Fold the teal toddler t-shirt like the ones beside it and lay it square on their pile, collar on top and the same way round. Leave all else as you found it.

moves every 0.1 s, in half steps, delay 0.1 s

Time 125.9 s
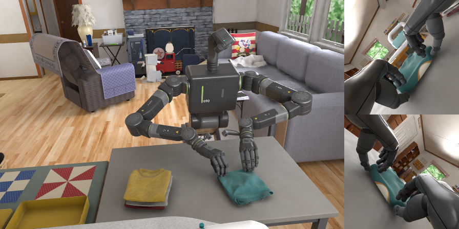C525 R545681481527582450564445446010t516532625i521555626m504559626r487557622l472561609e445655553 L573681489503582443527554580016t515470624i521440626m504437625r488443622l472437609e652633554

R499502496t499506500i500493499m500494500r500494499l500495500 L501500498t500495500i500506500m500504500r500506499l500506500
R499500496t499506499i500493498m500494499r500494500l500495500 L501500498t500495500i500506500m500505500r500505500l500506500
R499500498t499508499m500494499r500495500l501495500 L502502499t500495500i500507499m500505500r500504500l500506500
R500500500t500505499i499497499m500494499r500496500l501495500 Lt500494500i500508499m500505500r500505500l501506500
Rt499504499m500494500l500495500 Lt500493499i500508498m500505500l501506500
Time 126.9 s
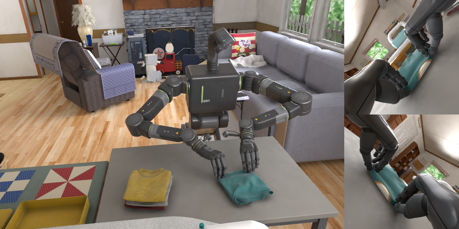C525 R545682480527582449564445446001t516536626i523550626m504552626r487547622l472549609e446655553 L573682488503582443527554580002t516465626i522446627m504448627r488453622l473451610e652634554

Lt502473490i498516494m501507496
Rt501532486i493487494 Lt502469487i498518493m501509496
Lm500509495
Li497519492m500510495
Lt501470487
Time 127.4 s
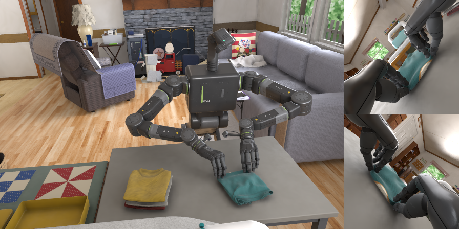C525 R545682480527582449564445446000t517535626i526547625m504552626r487547622l472549609e446655553 L573682488503582443527554580000t516461625i523447627m504447626r488453622l473451610e652634554

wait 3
R501496502 L502496501
R501492502501500502500 L502492499
R500488500 L502488499501500502500
R500484500502500501500 L502482499
R502478499 L502478499502500501500
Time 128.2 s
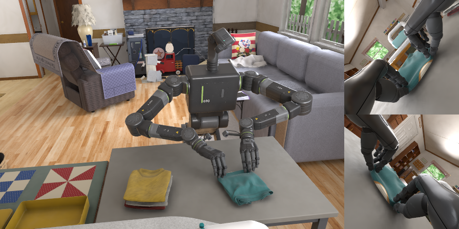C525 R545680480526582450564446445000t517535626i526547625m504552626r487547622l472549609e445653552 L573680488502582443526554580000t516461625i522446627m504447626r488453622l473451610e653633555

R502472499502500501500 L500474500504500501500
R501470498505500503500 L501470498504500501500e499474498
R501468496507500502500 L503466495504500501500e502470499
R502464493507500502500 L502464493507500502500e502470499
R504460491509500502500 L504462491509500504500
